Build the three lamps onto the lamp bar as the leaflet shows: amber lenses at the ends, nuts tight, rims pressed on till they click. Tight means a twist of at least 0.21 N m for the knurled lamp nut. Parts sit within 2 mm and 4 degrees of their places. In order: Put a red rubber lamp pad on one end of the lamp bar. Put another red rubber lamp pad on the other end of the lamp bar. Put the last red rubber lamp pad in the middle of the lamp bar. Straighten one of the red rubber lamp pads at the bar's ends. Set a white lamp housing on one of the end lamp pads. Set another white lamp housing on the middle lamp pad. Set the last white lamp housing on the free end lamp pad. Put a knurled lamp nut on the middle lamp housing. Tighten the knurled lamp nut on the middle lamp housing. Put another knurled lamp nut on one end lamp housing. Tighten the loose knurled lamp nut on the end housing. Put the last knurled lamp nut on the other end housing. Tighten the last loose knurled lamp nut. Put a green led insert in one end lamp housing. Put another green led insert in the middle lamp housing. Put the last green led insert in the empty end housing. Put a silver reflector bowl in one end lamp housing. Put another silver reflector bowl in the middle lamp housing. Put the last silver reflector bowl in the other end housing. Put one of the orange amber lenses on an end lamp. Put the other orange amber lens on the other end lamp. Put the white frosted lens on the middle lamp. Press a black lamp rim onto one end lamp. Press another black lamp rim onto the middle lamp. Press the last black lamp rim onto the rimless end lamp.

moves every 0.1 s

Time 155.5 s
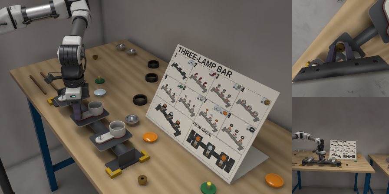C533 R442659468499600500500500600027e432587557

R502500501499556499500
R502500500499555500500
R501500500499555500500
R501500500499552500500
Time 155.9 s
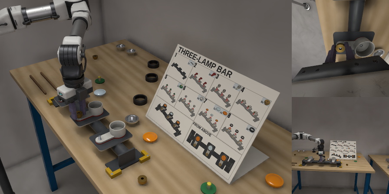C533 R442659468499600500579500562028e432589558

R501500500499534500500
R501500500500513499500
hold
R500500501500500500500
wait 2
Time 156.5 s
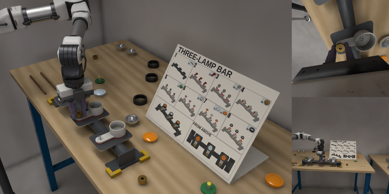C533 R442659468500600500585500552026e432589558

R500500501500514500500
R500500501500526500500
R501500500500521500500
hold
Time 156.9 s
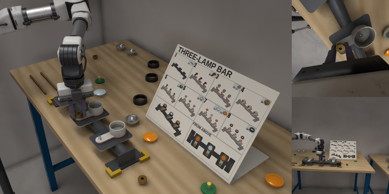C533 R442659468500600500595500530027e432590558

hold
hold
R500500500500501500514
R500500500500501500509
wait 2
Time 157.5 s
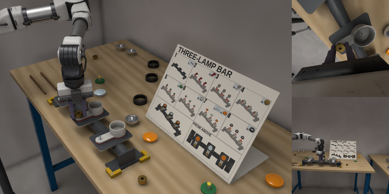C533 R442659468500600500596500529036e432590558

hold
hold
hold
hold
R500500500500490500500
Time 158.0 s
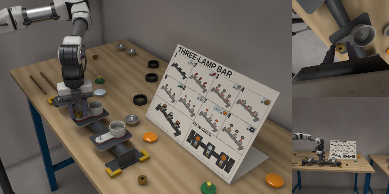C533 R442659468500600500596500528036e432590558

R500500500500471500500
R500500500500458500500
R500500500500454500500
R500500500501454500500
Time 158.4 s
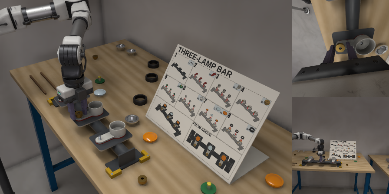C533 R442659468500600500567500574036e432588558

R500500500501454501500
R500500500500464500464
R500500500500483500500
R500500500500496500500
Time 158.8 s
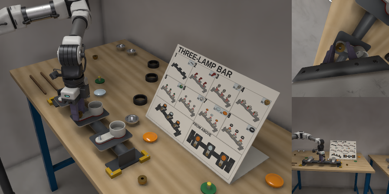C533 R442659468500600500524500597035e432587557

hold
hold
hold
R500500501500512500500
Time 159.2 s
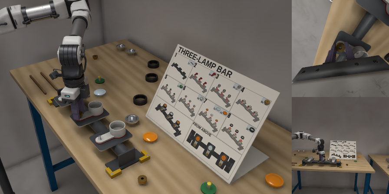C533 R442659468500600500525500597027e432587557

R500500501500532500500
R500500501500548500500
R500500500500553500500
R500500500499541500500
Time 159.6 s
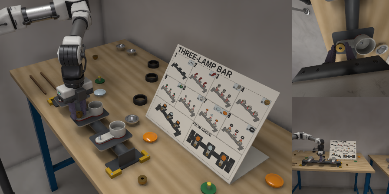C533 R442659468500600500579500561028e432588557

R500500500499521500500
hold
hold
R500500500500515500500
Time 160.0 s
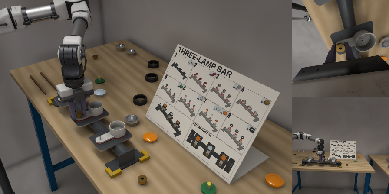C533 R442659468500600500587500550027e432589558

R500500500500527500500
R501500500500520500500
hold
hold
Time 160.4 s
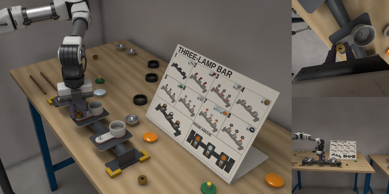C533 R442659468499600500596500529027e432589557

hold
R500500501500501500514
R500500501500501500509
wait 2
R500500500500490500500
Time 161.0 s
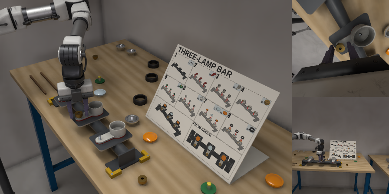C533 R442659469500600500596500529041e432589558

R500500499500472500500
R500500500500459500500
R500500500500454500500e500500499
R500500500501453500500
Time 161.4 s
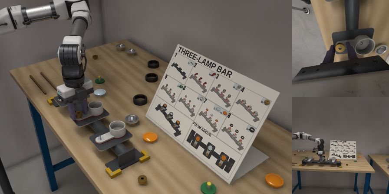C533 R442659468500600500567500574036e432589558

R500500500500454500500
R500500500500465500464
R500500500500483500500
hold
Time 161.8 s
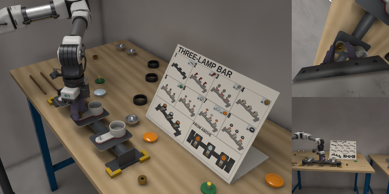C533 R442659468500600500524500597033e432588557

hold
hold
hold
R500500501500512500500
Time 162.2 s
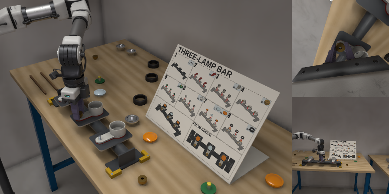C533 R442659468500600500525500597027e431588557

R500500501500533500500
R500500501500548500500
R500500501500553500500
R500500500500541500500
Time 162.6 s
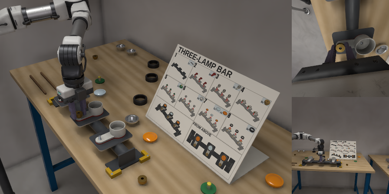C533 R442659468500600500579500561028e432589558

R500500500500521500500
hold
R500500500500502500500
hold
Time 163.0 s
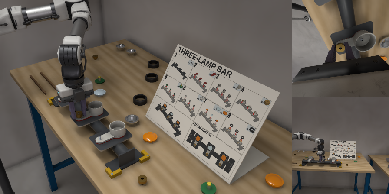C533 R442659468500600500585500552027e432589557

hold
R501500500500515500500
R501500500500527500500
R500500500500520500500
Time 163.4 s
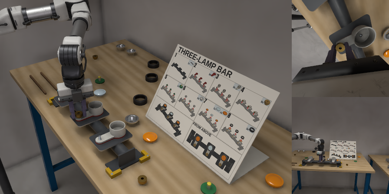C533 R442659468500600500595500532027e432589557

R500500501
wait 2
R500500501500501500514
R500500501500501500509
hold
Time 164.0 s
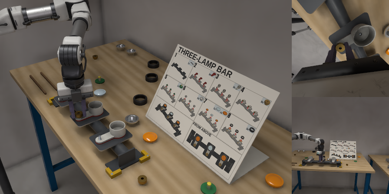C533 R442659468500600500596500529028e432590557

hold
hold
R500500499
hold
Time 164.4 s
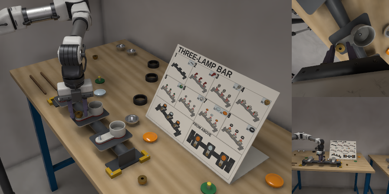C533 R442659468500600500596500528036e432590557

hold
R500500500500490500500
R500500500500471500500
R500500500500458500500
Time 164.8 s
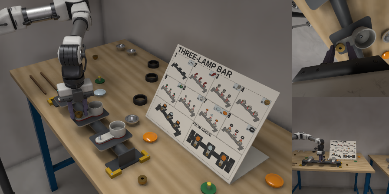C533 R442659468500600500588500547036e432589557

R500500500500454500500
R500500500500454500500
R500500500500454500500
R500500500500464500464
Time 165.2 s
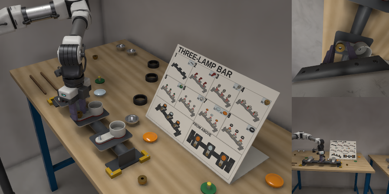C533 R442659468500600500538500592036e431587557

R500500500500483501500
R500500500500496501500
hold
hold
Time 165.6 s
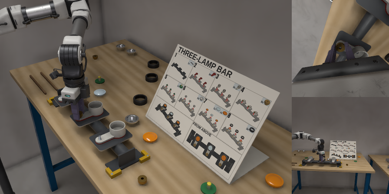C533 R442659468500600500523500597027e431587557

hold
R500500501500512499500
R500500501500533499500
R500500501500548500500
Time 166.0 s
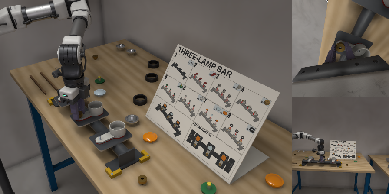C533 R442659468500600500544500590028e431588557

R500500501500552500500
R500500501500541500500
R500500500500521500500
R501500500500506500500
